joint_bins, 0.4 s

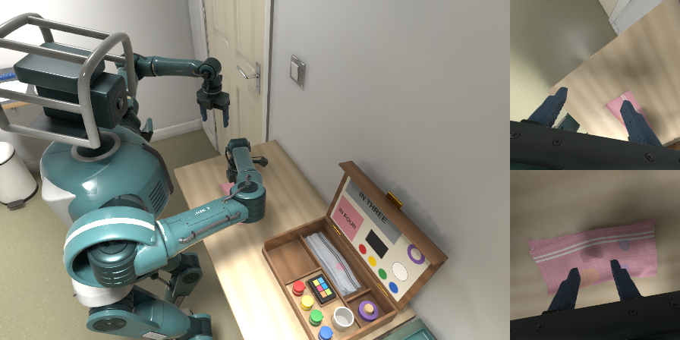R joints 82 -16 -105 67 -93 76 -105, 383 164 49, 0 0 -100, 17 -99 0, 46. L joints 110 87 -103 120 -86 96 -98, 346 394 212, 0 0 -100, 76 -65 0, 80. Torso joints 406. Base. Camera 212 -627 944, 20 69 -70, 96 -27 0

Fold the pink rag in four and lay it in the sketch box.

117 125 120 118 122 119 124 107 128 128 128 128 128 128 128 186 128 128 128 128
